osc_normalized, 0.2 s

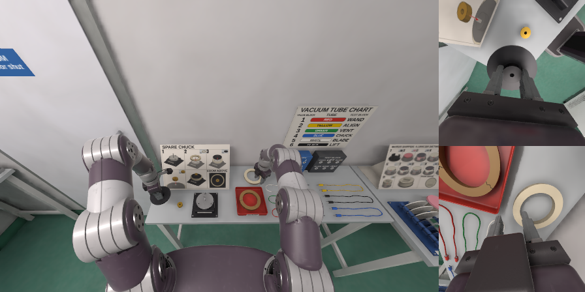R 562 -251 916, -1 0 -100, 87 48 -1, 42. L 411 320 1001, 0 0 -100, -92 -40 0, 37. Base. Camera 27 1 1713, 73 1 -69, 1 -100 0

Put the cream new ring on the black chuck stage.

[0.078, -0.012, -0.052, 0.002, 0.001, -0.042, 0.11, 0.000, 0.000, 0.000, 0.000, 0.000, 0.000, 0.99, 0.000, 0.000, 0.000]
